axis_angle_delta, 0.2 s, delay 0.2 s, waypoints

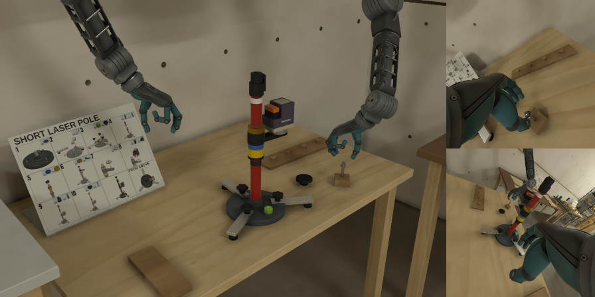R 29 -356 294, 0 0 -100, 62 78 0, 57, tips 15 11 124, 24 82 125, 7 83 125, -10 40 66. L 241 204 111, -1 0 -100, 96 29 0, 46, tips 15 -16 124, 23 -77 125, 7 -78 125, -10 -40 66. Base. Camera 1109 -988 805, -71 56 -42, 63 78 -2

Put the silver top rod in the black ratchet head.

right rotation: -0.04 0.10 -0.99 0.5; gripper: 5.6; thumb: 0.0 -0.1 0.0; index: 0.0 0.0 0.0; ring: 0.0 0.0 0.0
left position: 0.4 -0.3 -1.8; rotation: 0.27 -0.57 -0.77 0.5; gripper: 3.3; thumb: 0.0 -0.6 0.0; index: 0.0 0.7 0.0; middle: 0.0 0.9 0.0; ring: 0.0 0.0 -0.2
base: 0.0 0.0 0.0
